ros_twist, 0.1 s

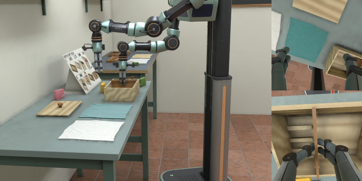R 449 -202 84, 0 0 -100, 29 96 0, 0, tips 0 -10 146, 12 7 147, -12 7 147. L 619 52 232, 0 0 -100, 0 -100 0, 126, tips 0 75 145, 12 -74 147, -12 -74 147. Base. Camera 698 1939 563, -15 -96 -24, -99 16 -2

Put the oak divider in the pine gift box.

right_twist: {linear: {x: 0.001, y: -0.013, z: -0.024}, angular: {x: 0.00, y: 0.00, z: 0.00}}
right_gripper: {position: 0.000}
right_thumb: {thumb_x: 0.000, thumb_y: 0.000, thumb_z: 0.000}
right_index: {index_x: 0.000, index_y: 0.000, index_z: 0.000}
right_middle: {middle_x: 0.000, middle_y: 0.000, middle_z: 0.000}
left_twist: {linear: {x: 0.000, y: 0.000, z: 0.000}, angular: {x: 0.00, y: 0.00, z: 0.00}}
left_gripper: {position: 0.126}
left_thumb: {thumb_x: 0.000, thumb_y: 0.000, thumb_z: 0.000}
left_index: {index_x: 0.000, index_y: 0.000, index_z: 0.000}
left_middle: {middle_x: 0.000, middle_y: 0.000, middle_z: 0.000}
cmd_vel: {linear: {x: 0.000, y: 0.000}, angular: {z: 0.00}}
